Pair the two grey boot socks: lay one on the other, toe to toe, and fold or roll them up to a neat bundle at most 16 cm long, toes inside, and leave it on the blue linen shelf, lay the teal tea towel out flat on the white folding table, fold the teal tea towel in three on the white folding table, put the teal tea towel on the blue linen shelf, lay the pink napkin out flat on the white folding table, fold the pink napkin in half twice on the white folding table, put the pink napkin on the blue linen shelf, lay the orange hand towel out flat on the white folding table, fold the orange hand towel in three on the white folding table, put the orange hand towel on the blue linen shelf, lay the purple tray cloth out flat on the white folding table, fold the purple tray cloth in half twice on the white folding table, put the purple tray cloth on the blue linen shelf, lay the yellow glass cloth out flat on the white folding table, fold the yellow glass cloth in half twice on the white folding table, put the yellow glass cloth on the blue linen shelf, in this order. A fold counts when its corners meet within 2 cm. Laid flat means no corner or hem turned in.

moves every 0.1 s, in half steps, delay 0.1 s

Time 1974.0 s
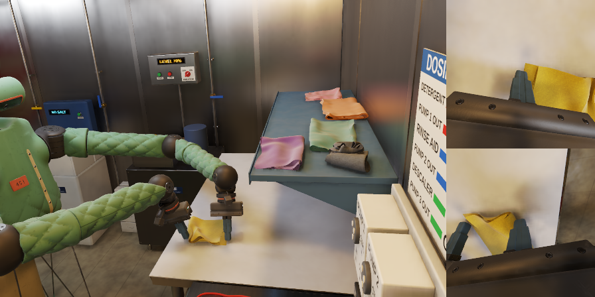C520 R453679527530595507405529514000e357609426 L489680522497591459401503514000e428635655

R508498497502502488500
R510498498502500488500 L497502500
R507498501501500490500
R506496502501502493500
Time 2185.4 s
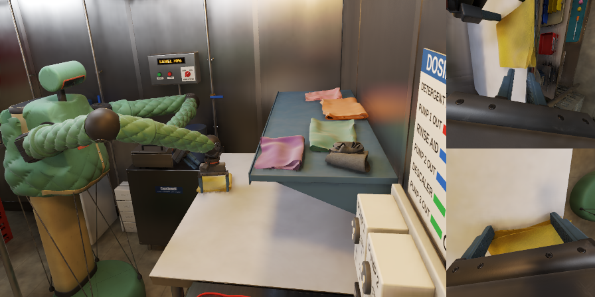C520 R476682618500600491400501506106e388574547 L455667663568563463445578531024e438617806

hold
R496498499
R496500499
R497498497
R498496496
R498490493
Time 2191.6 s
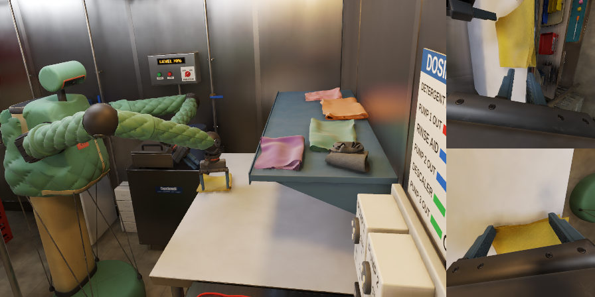C520 R477678618502600493400502503100e387570548 L455667663568563463445578531024e438617806

hold
hold
R497498497
R494500498500502500500
R493500499
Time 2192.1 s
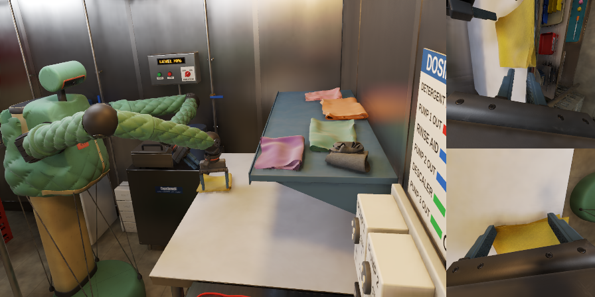C520 R477678618502600493400502503097e387570547 L455667663568563463445578531024e438617806

R491502498500504500500
R493502499
R494502500
R496504499
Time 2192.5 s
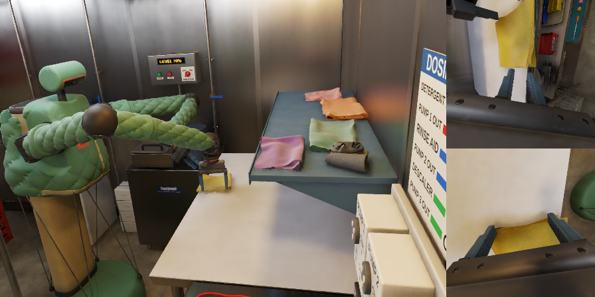C520 R476679618502600493400502505097e387570547 L455667663568563463445578531024e438617806

R497504497
R496504499
R496504499
R496504499
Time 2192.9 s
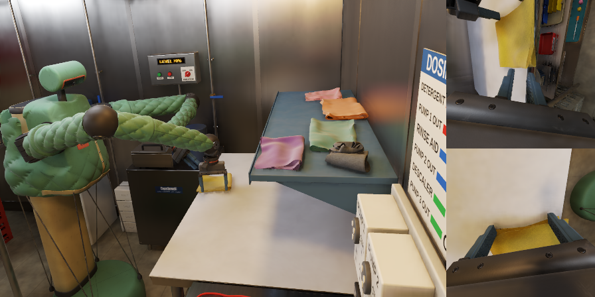C520 R476680618502600493400502505097e387571547 L455667663568563463445578531024e438617806

R498502499
R498500499
hold
hold
hold
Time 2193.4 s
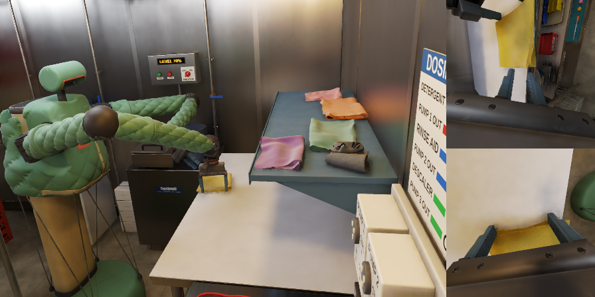C520 R476681618502600493400502505097e387571547 L455667663568563463445578531024e438617806

R497498500
R497500500
R496502499
R497504497
hold
R498504499500500500500
hold
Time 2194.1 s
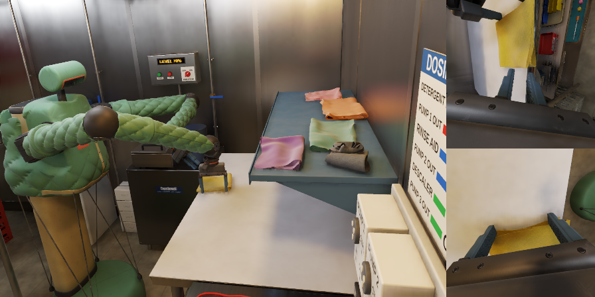C520 R476681618501600493400502505097e388572547 L455667663568563463445578531024e438617806

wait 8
R497502497500500500500
hold
hold
R496504499
hold
R496504499500500500504
hold
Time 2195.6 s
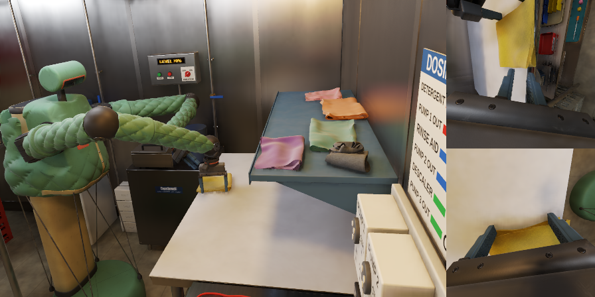C520 R476682618501600493400501505097e388572547 L455667663568563463445578531024e438617806

R494502498
hold
R494504498500500500505
R493504499
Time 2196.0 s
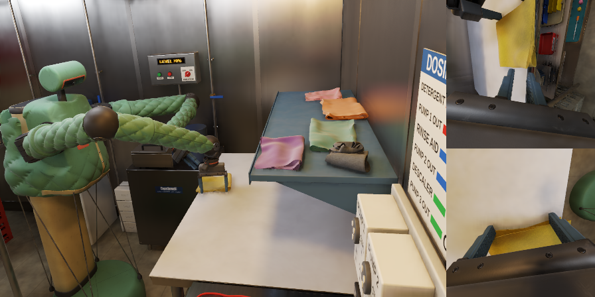C520 R476682618501600493400501505101e387572547 L455667663568563463445578531024e438617806

hold
hold
R494502498500500500505
R493504499
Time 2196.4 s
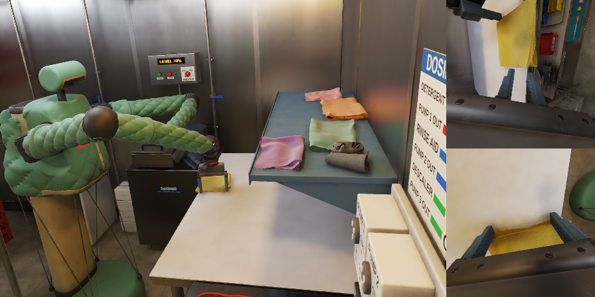C520 R475682618501600493400501505105e387572547 L455667663568563463445578531024e438617806

R493504499
hold
hold
R496502499
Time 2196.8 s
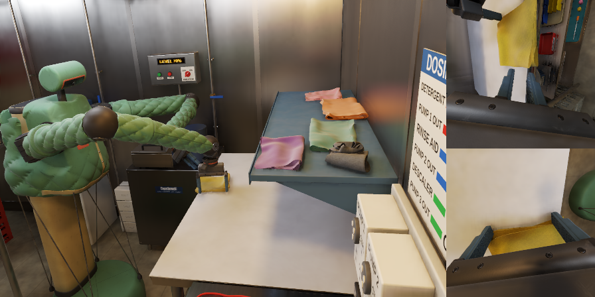C520 R475682618501600494400501505110e387572546 L455667663568563463445578531024e438617806

hold
R496504499
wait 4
R494502498
R494502498498502499500
R494502498
R493502496500502500500
R491502495500504500500
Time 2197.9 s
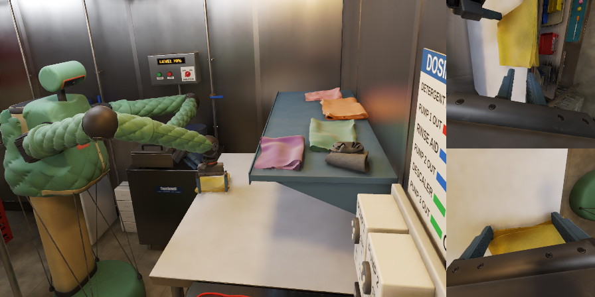C520 R474682618501600493400501506110e387572546 L455667663568563463445578531024e438617806

R490502494500506500500
R490502494
R490502494500504500500
R491502495500506500500
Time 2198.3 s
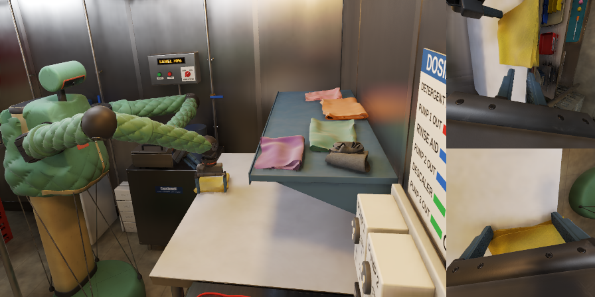C520 R473682618500600493400501509110e386571545 L455667663568563463445578531024e438617806

R491502495
R491502495498504499500
hold
R494504498
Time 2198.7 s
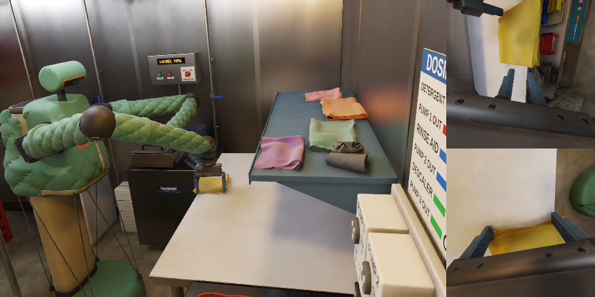C520 R472682617501600493401501512110e386571545 L455667663568563463445578531024e438617806

hold
R497504497500500500500
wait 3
R497500497
hold
R497498497
R497494495
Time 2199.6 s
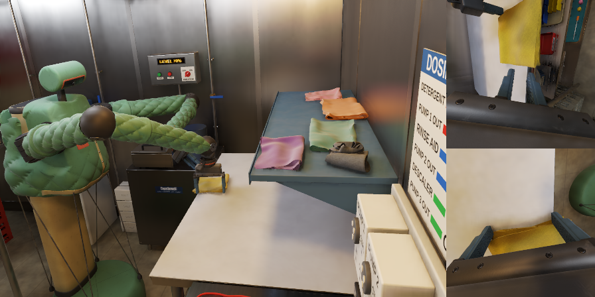C520 R472682617500600493401501513110e386571545 L455667663568563463445578531024e438617806

R497490492
R496484489501500498500
R496478486503500500500
R493476486503500500500
